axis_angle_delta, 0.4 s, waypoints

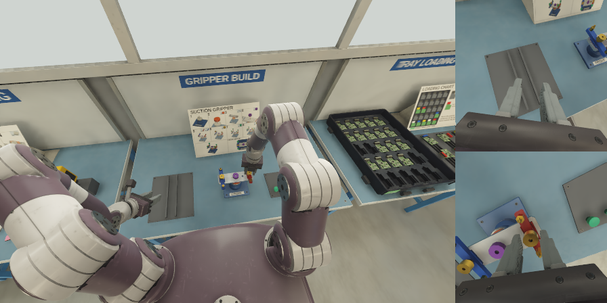R 437 -189 133, 1 0 -100, -27 -96 -1, 31. L 341 256 200, 58 -31 -75, -48 -88 -1, 32. Base. Camera 16 -10 889, 60 -9 -80, -15 -99 0

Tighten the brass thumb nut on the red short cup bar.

right position: 0.0 0.0 0.0; rotation: -0.10 0.00 -1.00 1.3; gripper: 0.0
left position: 0.0 0.0 0.0
base: 0.0 0.0 0.0
